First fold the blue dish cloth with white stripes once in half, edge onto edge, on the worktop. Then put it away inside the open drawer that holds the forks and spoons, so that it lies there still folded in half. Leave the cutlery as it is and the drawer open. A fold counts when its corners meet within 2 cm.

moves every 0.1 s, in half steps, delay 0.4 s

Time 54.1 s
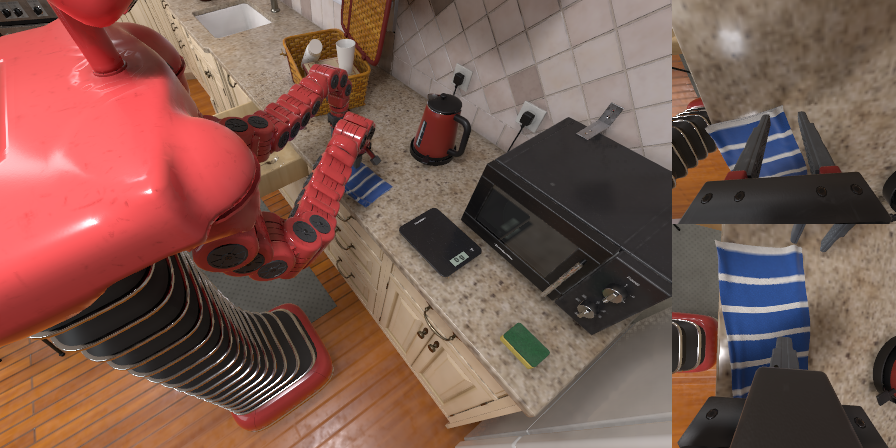C554 R514703467499593536582481554000e493641397 L499708505499600499586501551040e473632464

hold
hold
hold
hold
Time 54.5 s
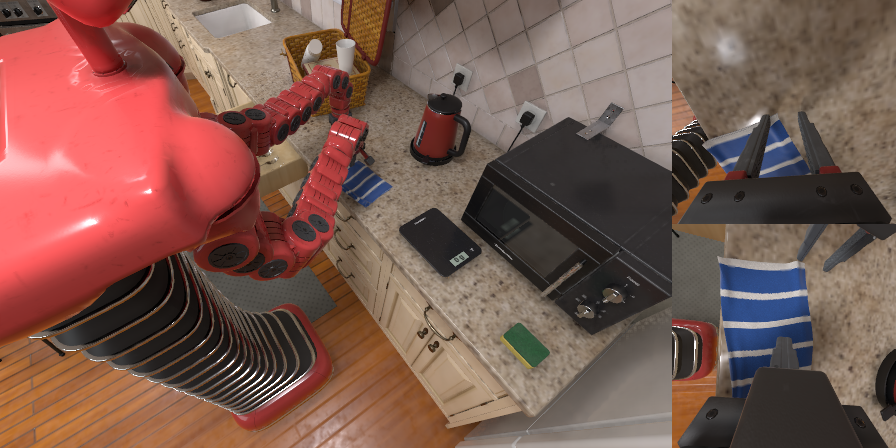C554 R509705471498592539582479554000e491642398 L500712508499600499591501541040e474632467

L498500499
hold
hold
hold
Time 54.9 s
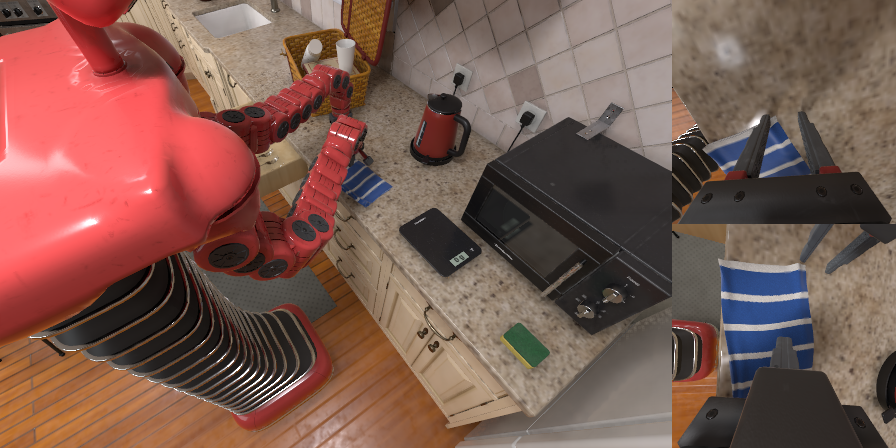C554 R509705471498592539582479554000e491643399 L500712508500600500592501539040e474631468

hold
L495498497
R499500497
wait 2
L498498499
hold
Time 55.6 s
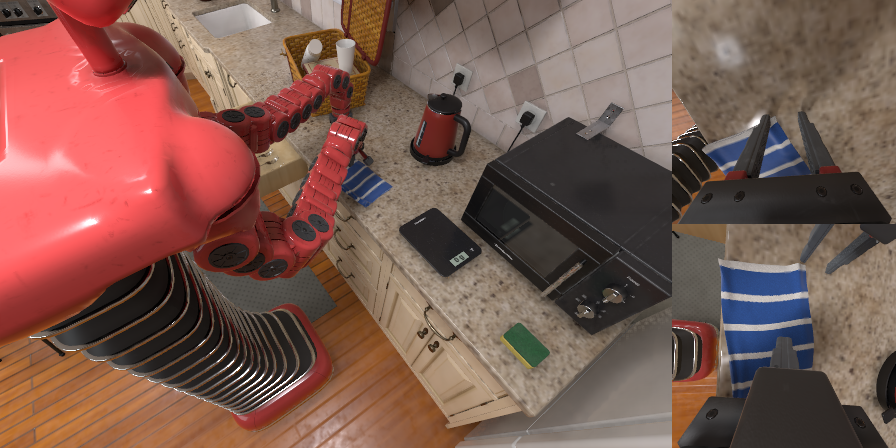C554 R509705472498592539582479554000e491643399 L501712508500600500592501539040e474631468

hold
R497502501
R497508501 L497500498
R497514501 L497502498
R497516501 L497504498
R497518501
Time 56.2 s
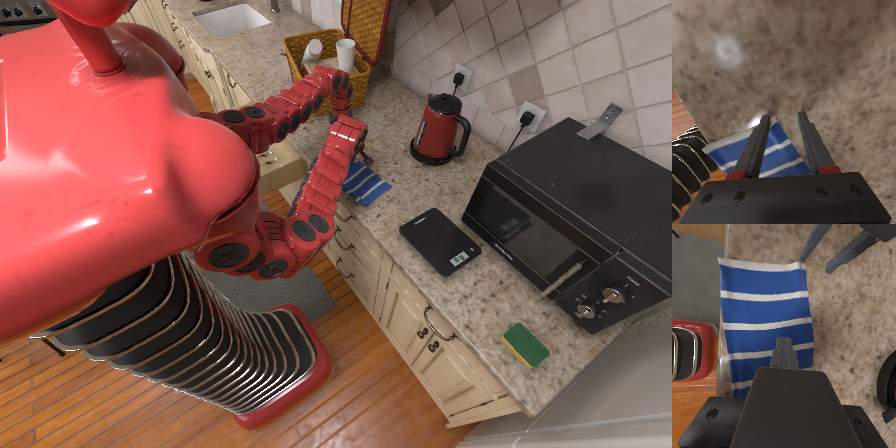C554 R509705471498592539582479554000e491643398 L500712508500600500592501539040e474631468

R497520501 L497502498
R498518499 L498502499
R499514497 L498502499
R498508496 L497502498
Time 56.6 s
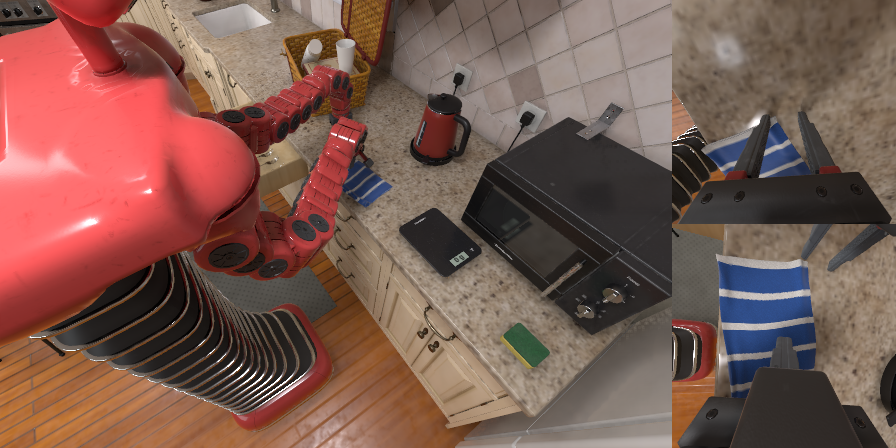C554 R509707471498592539582479554000e491644398 L500712508500600500592500539040e474632468

hold
hold
hold
hold
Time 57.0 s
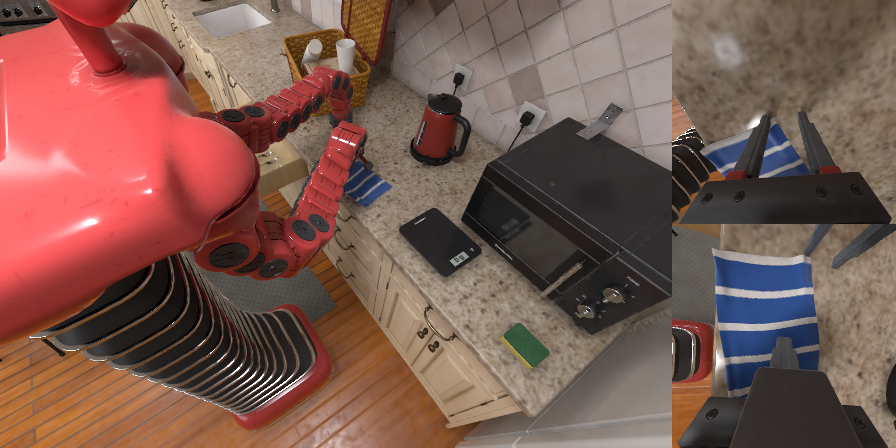C554 R509711472498592539582479554000e492645398 L501713509500600500592500539040e474631468

R497500501
R498502499
hold
R497504498
R498504499
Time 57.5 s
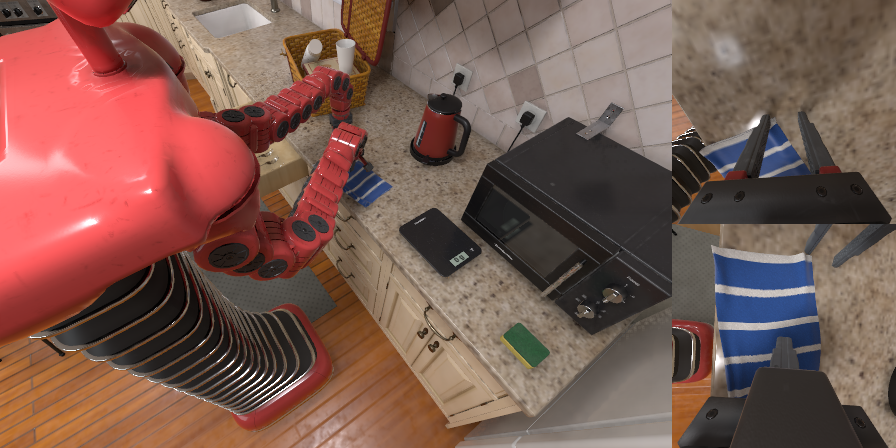C554 R509711471498592539582479554000e492646398 L501713508500600500592500539040e474632468

R498504499
R498502499
R497502498
R497504498
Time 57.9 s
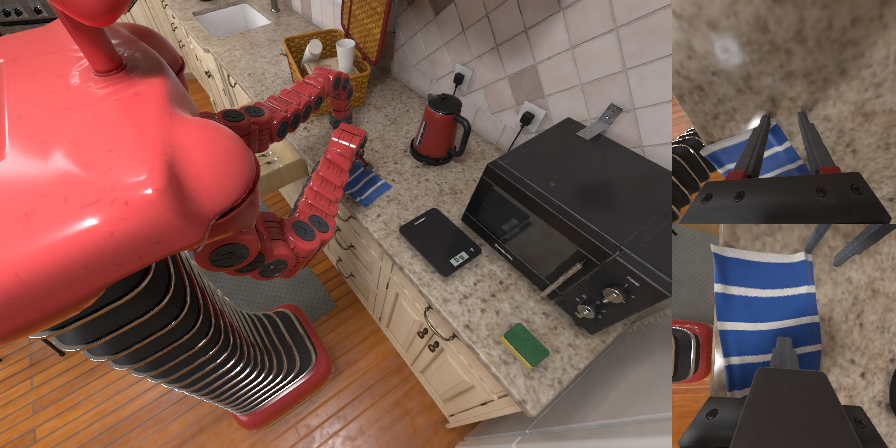C554 R509712471498592539582479554000e492646398 L501713508500600500592500539040e474632468

R496504499
R496504499
R496504499
R496504499
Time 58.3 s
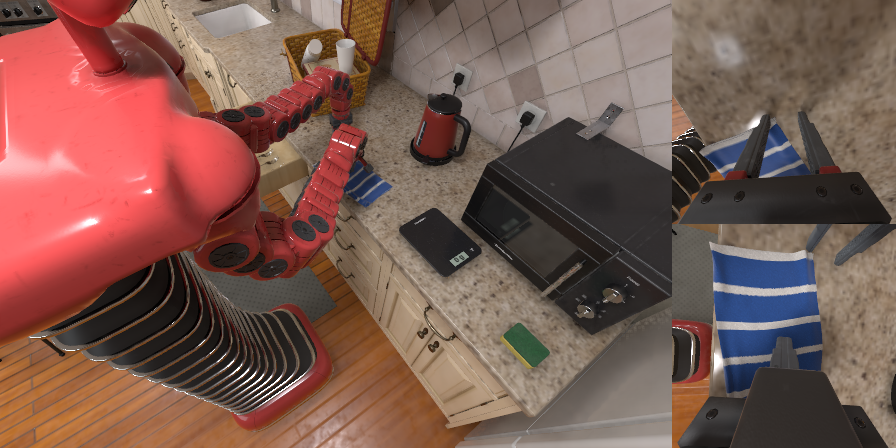C554 R509713471498592539582479554000e492646398 L501713508500600500592500539040e474632468

R497504501
R497504501
R496504499
R496506499
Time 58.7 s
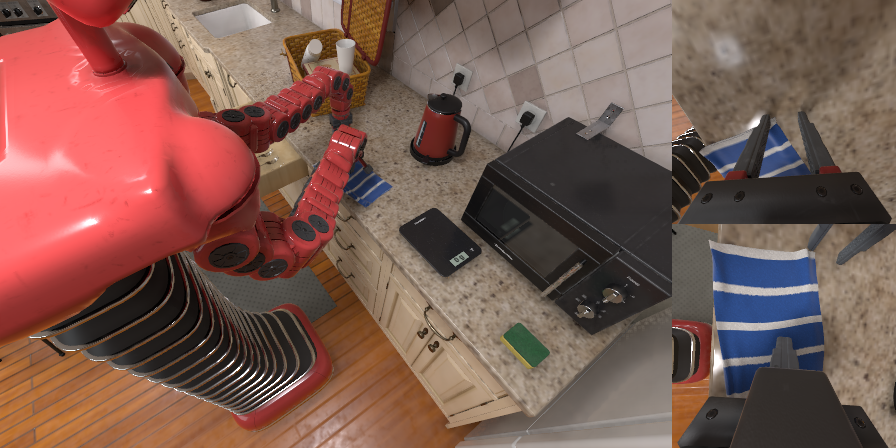C554 R509714471498592539582479554000e492647398 L501713508500600500592500539040e474632468

R497498501
hold
hold
hold
hold
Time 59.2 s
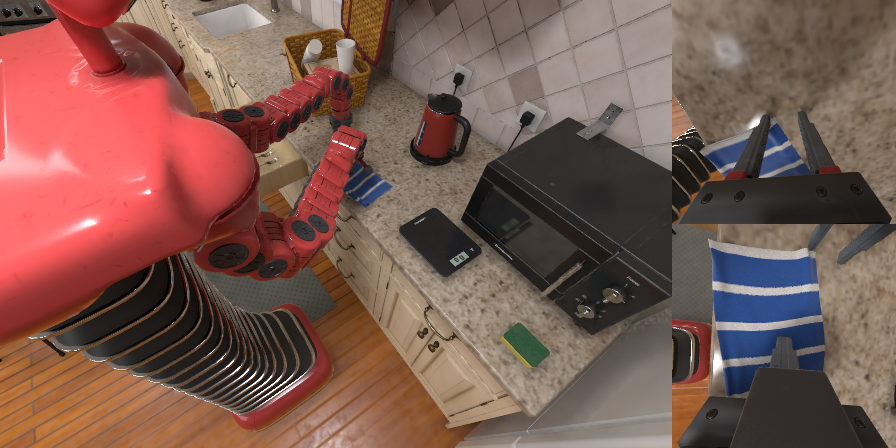C554 R509714471498592539582479554000e492647398 L501713508500600500592500539040e474632468

hold
hold
R497502501
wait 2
R497502501
R497504501
hold
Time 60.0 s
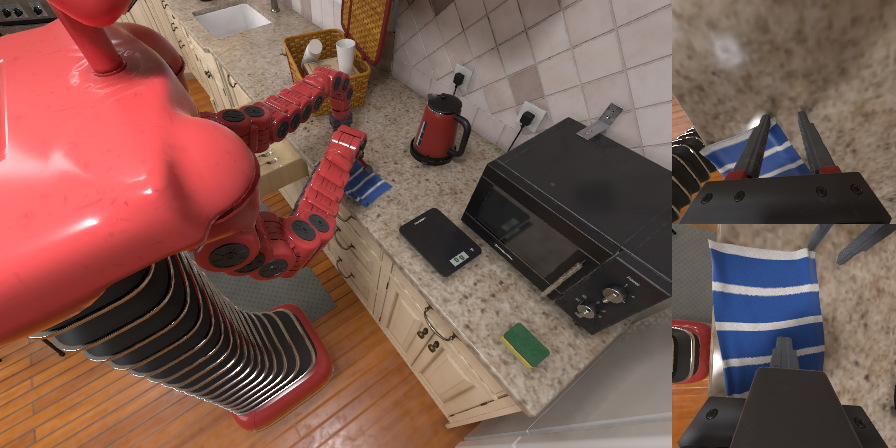C554 R509714471498592539582479554000e492647398 L501713508500600500592500539040e474632468

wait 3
L497498501
L496498502
L495498504
L494500506
L493498507
L493498507
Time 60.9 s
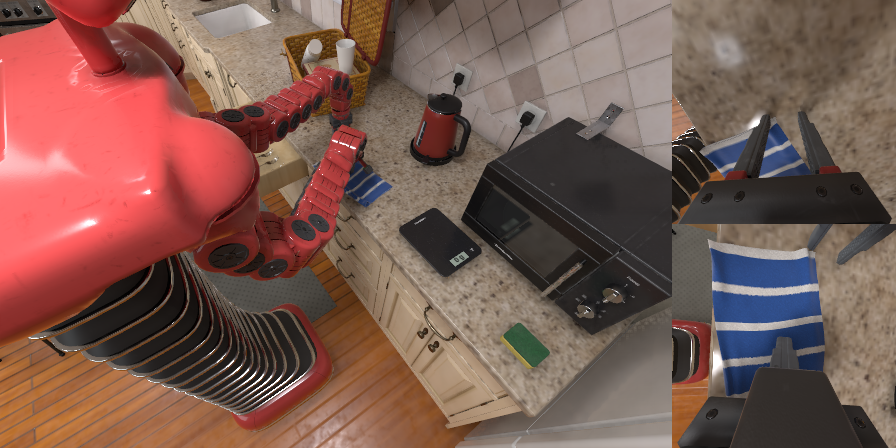C554 R509714471498592539582479554000e492647398 L500713508500600500592500539040e474631468

L493496507
L496496507
L496496507
L496498507
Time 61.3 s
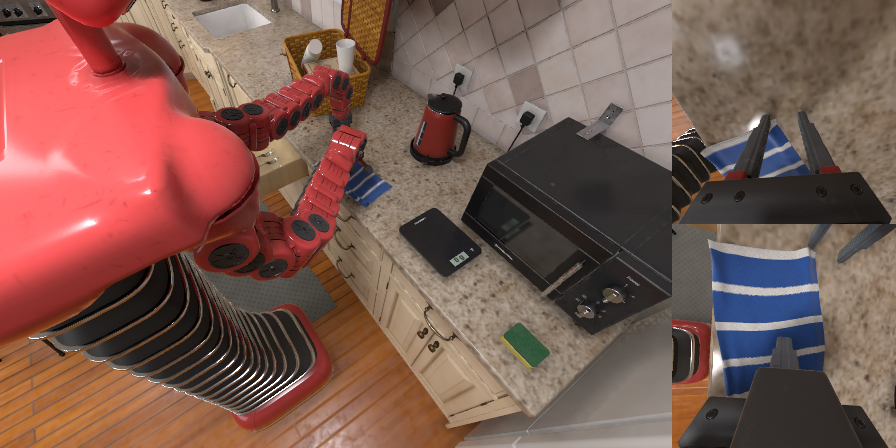C554 R509714471498592539582479554000e492647398 L500713509499600499592501539040e474631469

L494498506
L494498506
L494496506
L494496506
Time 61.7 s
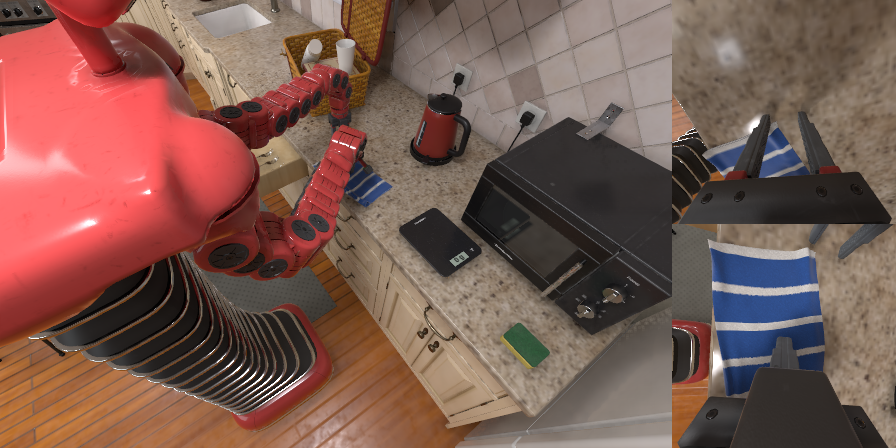C554 R509714471498592539582479554000e492647398 L499713510499600500592501539040e474630471

L494498506
L492498505
L493498503
hold
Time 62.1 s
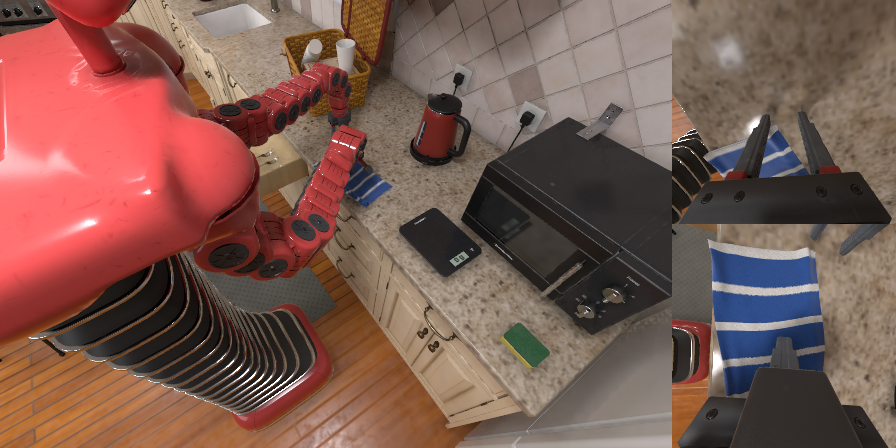C554 R509714471498592539582479554000e492647398 L499713512500600500592501539040e473629472

hold
L497500498
hold
hold
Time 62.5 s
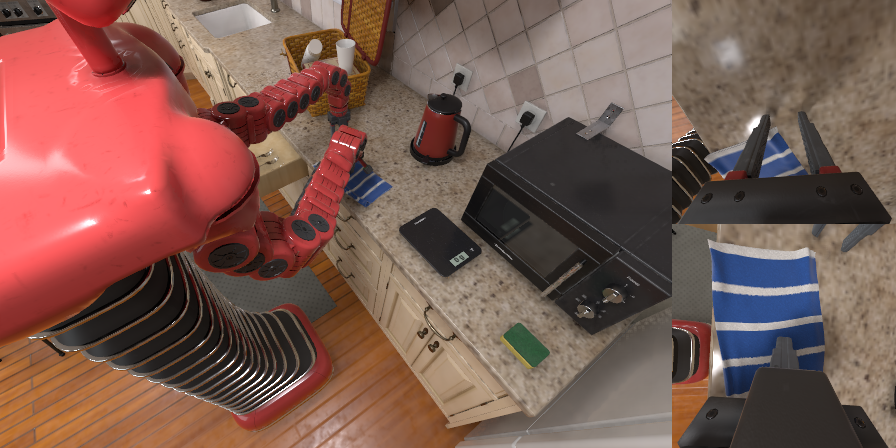C554 R509714471498592539582479554000e492647398 L499713513500600500592500539040e473628473

L497498498
R497494501e504492501 L497490498e501490503
R497478501e504476501 L497474498e501474503
R497458501e504460501 L497454498e502458501
R496442499e502448501 L495440497e502448497
R497438498e504446501 L495438497e501448498
